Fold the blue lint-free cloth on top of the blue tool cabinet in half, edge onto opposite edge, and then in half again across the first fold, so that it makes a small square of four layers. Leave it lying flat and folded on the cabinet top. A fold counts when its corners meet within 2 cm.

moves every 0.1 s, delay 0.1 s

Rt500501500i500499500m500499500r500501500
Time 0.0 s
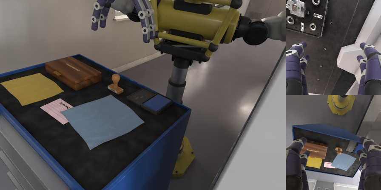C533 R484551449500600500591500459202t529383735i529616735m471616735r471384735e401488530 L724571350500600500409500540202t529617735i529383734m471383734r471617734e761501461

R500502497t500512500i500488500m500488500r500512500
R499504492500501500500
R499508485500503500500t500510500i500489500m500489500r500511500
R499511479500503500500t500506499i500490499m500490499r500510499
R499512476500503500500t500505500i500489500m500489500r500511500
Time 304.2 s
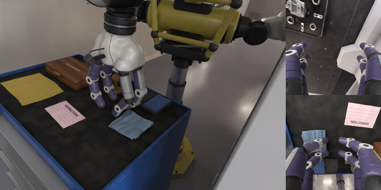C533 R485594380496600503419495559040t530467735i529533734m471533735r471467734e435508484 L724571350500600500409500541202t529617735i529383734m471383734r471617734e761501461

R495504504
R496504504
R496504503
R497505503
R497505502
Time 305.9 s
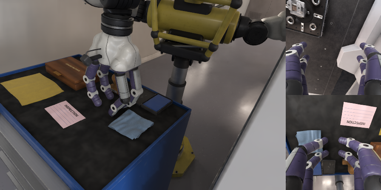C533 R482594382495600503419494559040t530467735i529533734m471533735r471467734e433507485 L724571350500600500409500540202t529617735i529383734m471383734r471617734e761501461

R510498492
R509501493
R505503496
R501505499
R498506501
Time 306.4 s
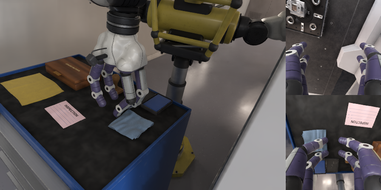C533 R486593379495600504419494559040t530467735i529533734m471533735r471467734e438508482 L724571350500600500409500540202t529617735i529383734m471383734r471617734e761501461

R497506502
R497505503
R497505503
R497505502
R497504502
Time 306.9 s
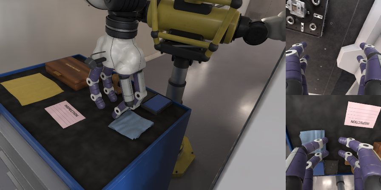C533 R485596380495600503419494559040t530467735i529533734m471533735r471467734e436509483 L724571350500600500409500540202t529617735i529383734m471383734r471617734e761501461

R498503502
R499502501
R499502500
hold
hold
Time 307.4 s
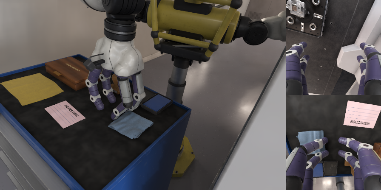C533 R484597381495600503419494559040t530467735i529533734m471533735r471467734e434509483 L724571350500600500409500540202t529617735i529383734m471383734r471617734e761501461

hold
R501496500
R501491499
R504488497
R506489495
R509493493e512496495
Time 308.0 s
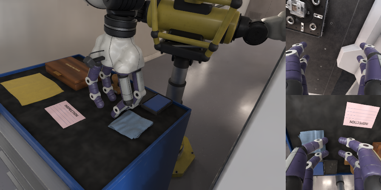C533 R484594380495600503419494559040t530467735i529533734m471533735r471467734e435508483 L724571350500600500409500540202t529617735i529383734m471383734r471617734e761501461

R510498493e512497494
R508503495
R503505496
R500507499
R500506500
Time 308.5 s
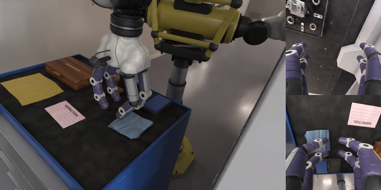C533 R488594378495600504419494559040t530467735i529533734m471533735r471467734e440508480 L724571350500600500409500540202t529617735i529383734m471383734r471617734e761501461

R499505501
R499504501
R499504501
R499504500
R499503500
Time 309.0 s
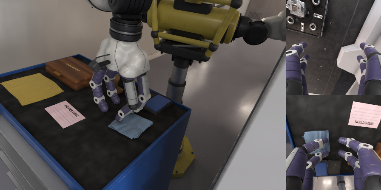C533 R488596378495600503419494559040t530467735i529533734m471533735r471467734e439509481 L724571350500600500409500540202t529617735i529383734m471383734r471617734e761501461

R499502500
hold
hold
R503490499500497500500t500498500i500502500m500502500r500498500
R506482497500493499500
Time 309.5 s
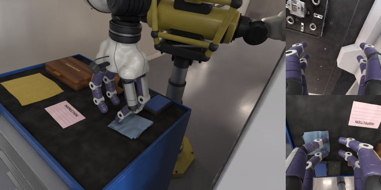C533 R488597378495600503419494558040t530467735i529533734m471533735r471467734e439510481 L724571350500600500409500540202t529617735i529383734m471383734r471617734e761501461

R510484495499488499500
R513493494499484499500
R516498493500482499500e511501494
R518498492500482499500e513502493
R519498491499482499500e513503492
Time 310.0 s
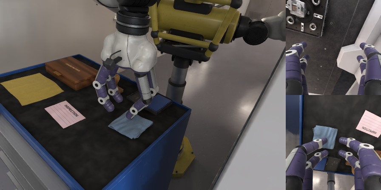C533 R494591375497600502406497535044t530466735i529535734m471535735r471466734e443509479 L724571350500600500409500540202t529617735i529383734m471383734r471617734e761501461

R519499491499481499500e512505492
R518500491499482499500e512505492
R519500491499482498500e511505493
R518501492499482498500e511504493
R516500492499482499500
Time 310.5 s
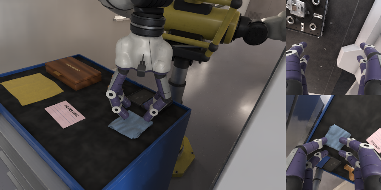C533 R504591370500600501400499501044t530466735i529535734m471535735r471465734e450512475 L724571350500600500409500540202t529617735i529383734m471383734r471617734e761501461

R515501493499482500500
R514500493499482500500
R514500493500482500500
R514500493500482500500
R514501494499482500500
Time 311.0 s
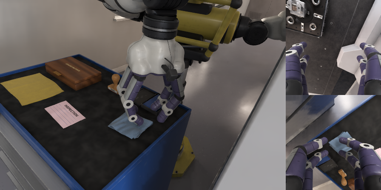C533 R512591367500600501406500466044t530466735i529535734m471535735r471465734e457515471 L724571350500600500409500540202t529617735i529383734m471383734r471617734e761501461

R514501494499482500500
R513501494499482501500e514501495
R513501493500482501500e517501495
R513502493500482500500e516502495
R511501494499483500500
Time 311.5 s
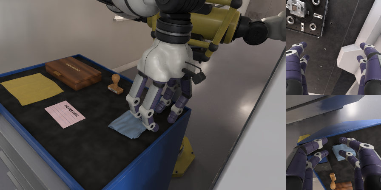C533 R520591364500600501423500436044t530466735i529535734m471535735r471465734e465517468 L724571350500600500409500540202t529617735i529383734m471383734r471617734e761501461

R509502495499485500500
R508501496499488500500
R505501498499493500500
hold
hold
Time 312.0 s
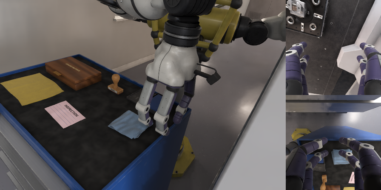C533 R524592362500600500439500421044t530466735i529535734m471535735r471465734e470519467 L724571350500600500409500540202t529617735i529383734m471383734r471617734e761501461

hold
hold
R498501496498498496500t500498500i500501500m500501500r500498500
R494500493495497492500
R491500491492496489500t500499500
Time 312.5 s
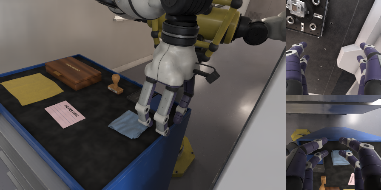C533 R523592361503600498440500420045t530465735i529535734m471535735r471465734e468519467 L724571350500600500409500540202t529617735i529383734m471383734r471617734e761501461

R490500490491496487500i500501500
R491499491491495486500
R491500490492495487500e460515514
R492500491493496488500e468515511
R494500493494497490500e473514510
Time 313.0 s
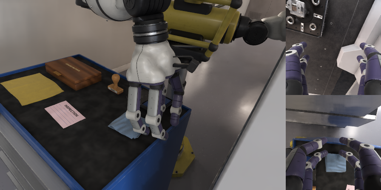C533 R520592355525596485447500415047t530464735i529536734m471536735r471464734e448525472 L724571350500600500409500540202t529617735i529383734m471383734r471617734e761501461

R496500496496498494500
hold
hold
hold
R495501503500500499500
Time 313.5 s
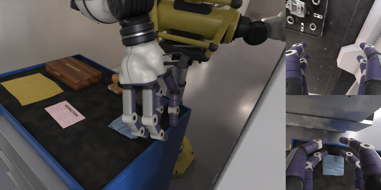C533 R519591353532593482449500414047t530464735i529536734m471536735r471464734e441528474 L724571350500600500409500540202t529617735i529383734m471383734r471617734e761501461

R491502507
R490504507
R494505504
R499506501
R500506500
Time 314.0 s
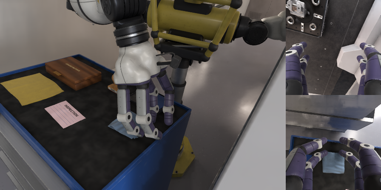C533 R516593356533593481449500414047t530464735i529536734m471536735r471464734e436530476 L724571350500600500409500540202t529617735i529383734m471383734r471617734e761501461

R500505500
R499504500
R500504499
R500503500
hold
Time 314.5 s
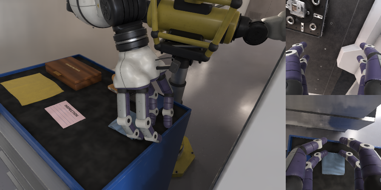C533 R516596355533593482449501414047t530464735i529536734m471535734r471464734e436531476 L724571350500600500409500541202t529617735i529383734m471383734r471617734e761501461

Rr500500501
Rm500501500
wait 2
R500502500499500501500
R500503500
R500503500499500501500
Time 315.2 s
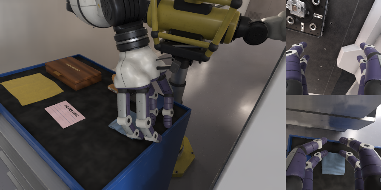C533 R516596356532593481449500414047t530464735i529536734m471536734r471465735e436531476 L724571350500600500409500540202t529617735i529383734m471383734r471617734e761501461

R500503500t500497500i500503500m500503500r500496500
hold
Rt500498500i500502500m500502500r500495501
Rr500495501
Rt500498500i500503500m500503500r500492501
Rr500492501
